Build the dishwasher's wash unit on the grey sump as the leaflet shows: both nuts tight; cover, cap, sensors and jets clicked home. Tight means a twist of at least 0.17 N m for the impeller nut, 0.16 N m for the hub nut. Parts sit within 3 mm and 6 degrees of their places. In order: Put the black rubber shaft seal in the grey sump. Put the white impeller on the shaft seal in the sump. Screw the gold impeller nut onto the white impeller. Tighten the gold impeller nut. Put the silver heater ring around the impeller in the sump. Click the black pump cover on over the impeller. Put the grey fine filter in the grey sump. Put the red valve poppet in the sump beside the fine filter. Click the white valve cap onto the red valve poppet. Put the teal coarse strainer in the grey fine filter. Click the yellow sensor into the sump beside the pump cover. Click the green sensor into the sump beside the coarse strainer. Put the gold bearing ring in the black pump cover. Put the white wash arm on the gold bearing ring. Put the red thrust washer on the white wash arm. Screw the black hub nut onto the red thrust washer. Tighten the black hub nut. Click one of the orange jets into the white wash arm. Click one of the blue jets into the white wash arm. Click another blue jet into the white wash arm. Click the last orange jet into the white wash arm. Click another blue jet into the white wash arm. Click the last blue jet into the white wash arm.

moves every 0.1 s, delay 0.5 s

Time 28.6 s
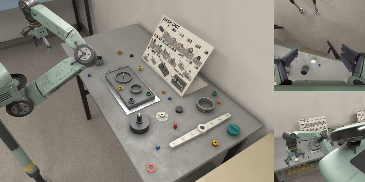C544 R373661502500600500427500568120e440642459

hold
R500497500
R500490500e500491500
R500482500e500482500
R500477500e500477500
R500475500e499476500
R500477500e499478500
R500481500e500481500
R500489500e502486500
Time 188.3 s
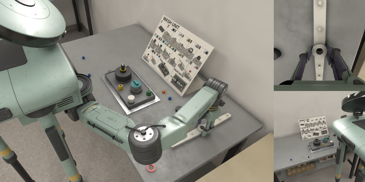C544 R574699399500600500549500413042e506640339

hold
hold
R494492503500496500500
R487485507500492500500
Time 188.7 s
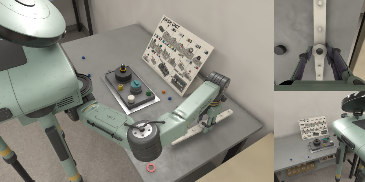C544 R574691399500600500549499413042e505636340

R473483514500488500500
R460485521500484500500
R454486525500481500500
R454486525500481501500
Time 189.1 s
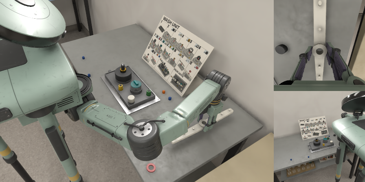C544 R574690399500600500550500413042e505635340

R453486527500481502500
R453486527500481501500
R453486528501481501500
R455486529501481501500
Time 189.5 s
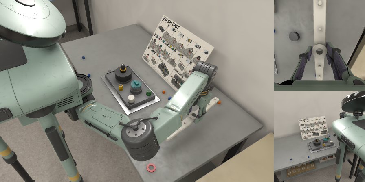C544 R558683407501600500569499428042e501631338

R456485531500481501500
R457485533500481501500
R459485535500481501500
R460485537500481501500
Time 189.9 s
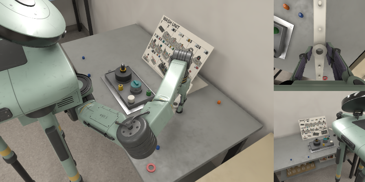C544 R540677418501600500585499448042e500628338

R462486539500481501500
R463486541501481501500
R465485542501481501500e525498546
R467485543501481501500e528505553
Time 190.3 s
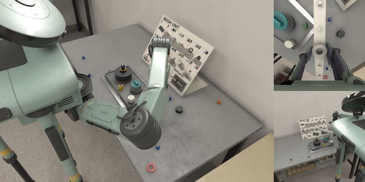C544 R521671431501600500596499474042e502624342

R469486544500481501500e521498556
R469486544500481500500
R468486544501481500500
R470489543501482500500e510504559
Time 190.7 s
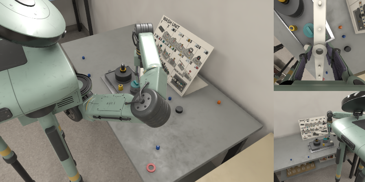C544 R505665448501600500600499502042e510619357

R473501539501485501500e510513556
R478514532500489501500
R487521518501494500500
R495522507
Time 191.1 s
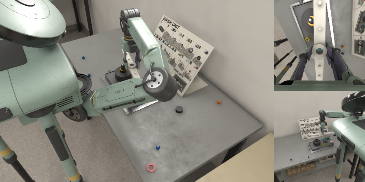C544 R491658467500600499595500531042e519617381

R500515501
R501506500
hold
hold
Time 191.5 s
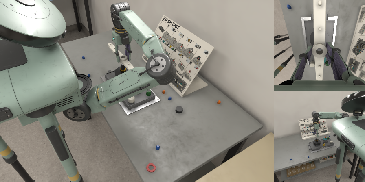C544 R480661483500600499587501550042e521619404

hold
R501501499
R501503499501500501500
R501504500
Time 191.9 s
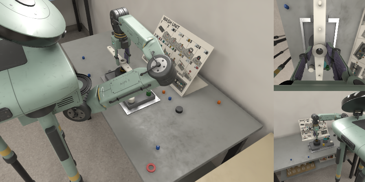C544 R480666484500600500586500550042e522621405

R500503500
R500503500
R500504500
hold
hold
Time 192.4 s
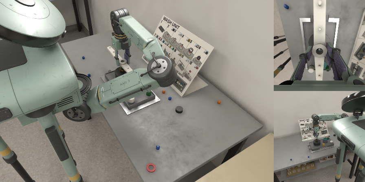C544 R480667483499600501586500550042e523622405

R500500500
hold
R500501500
R500506500
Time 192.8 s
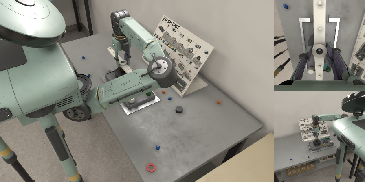C544 R480669483499600501586500550042e523623405

R500511500499500499500
R500513500
R501512500
R501507499
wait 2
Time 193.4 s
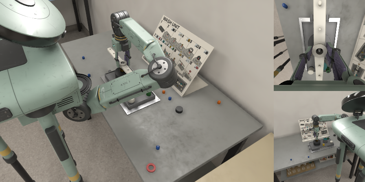C544 R480670483499600501586500550042e523624405

R500500500499500500514
R500500500499500500510
hold
hold
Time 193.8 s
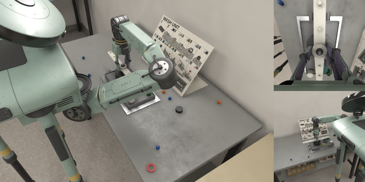C544 R480675483500600500586500550042e524625405

R501494499
R501485498
R506476491
R513470480
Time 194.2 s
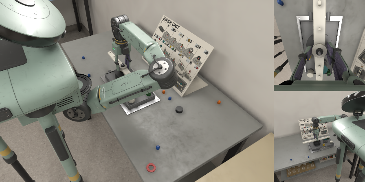C544 R480675483500600500587500550049e524625405

R521475469500501500500
R526487461
R527497456
R527500454
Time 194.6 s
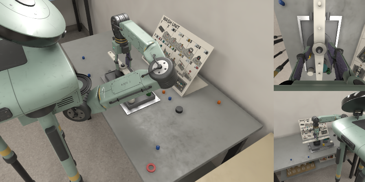C544 R480672483500600500586500550052e524624405

R525500454e488506445
R523500452e481501442
R520500450e474498440
R516500450e468496443
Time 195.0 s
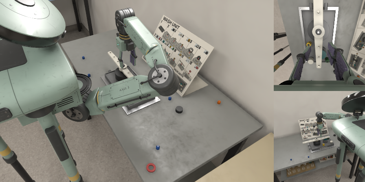C544 R488662471500600500587500550052e523624390

R514501448e462497444
R512500448e457497447
R510502450e459503454
R509506454e459504460
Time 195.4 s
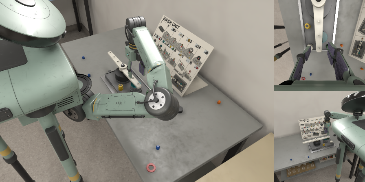C544 R499662450500600501587500550052e519628366

R507513466e469508471
R504518481e481506483
R501516494e490500493
R500507499e496497498
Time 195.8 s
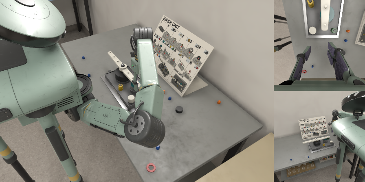C544 R506662428500600501587500550052e503627341

hold
hold
hold
R500500500 B496498500
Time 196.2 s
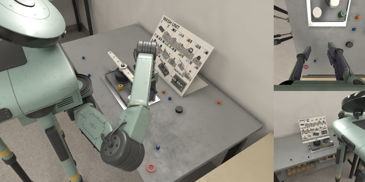C544 R508668413500600501587500550052e488630327

B487490500
B475481500
B466473500
B463471500
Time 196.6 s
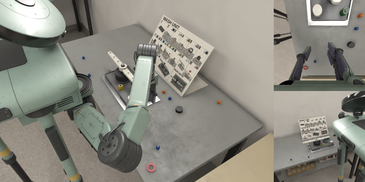C544 R508669413500600500587500550052e488630327

B466474500
B476481500
B490492500
hold
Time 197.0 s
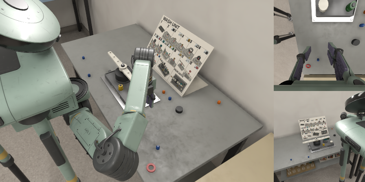C544 R505669404500600500587501550052e485630321

hold
hold
hold
hold
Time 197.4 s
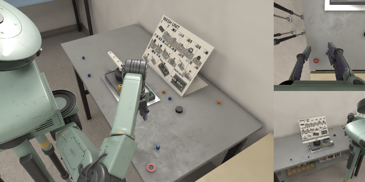C544 R498669388500600500587500550052e478630304

hold
R501497496
R504496490500500500505e492500495
R508505480e477498487
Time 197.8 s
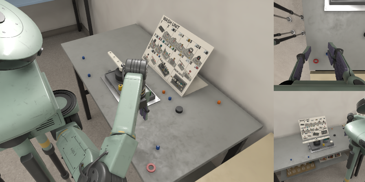C544 R499669389500600500587500550052e479630304

R512516470e471506481
R514523462500500500496e467512479
R516526459e465512480
R516527458e468516483
R516527458e469512486
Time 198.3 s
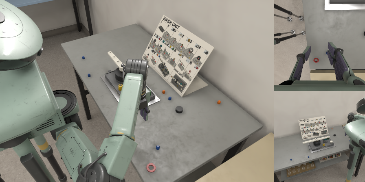C544 R500668387500600500587500550054e477630303

R516528461e471506489
R514529466e478508492
R509527478e488513494
R504521490499500499500e495512496
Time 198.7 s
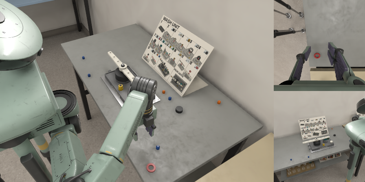C544 R506677372499600500587501550053e463634295

R501512497
R500504500
hold
hold
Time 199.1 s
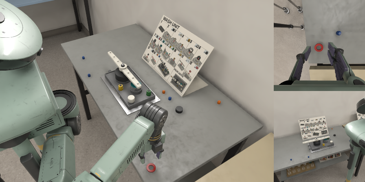C544 R512690355499600501587500550053e451639289

R500507501
R500513502
R500511501
R500505500
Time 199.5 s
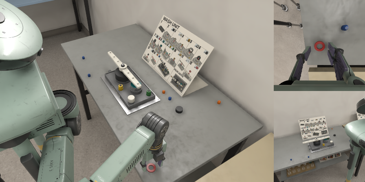C544 R513696352500600500587500550053e450642288

hold
hold
R500500500500500500475
hold
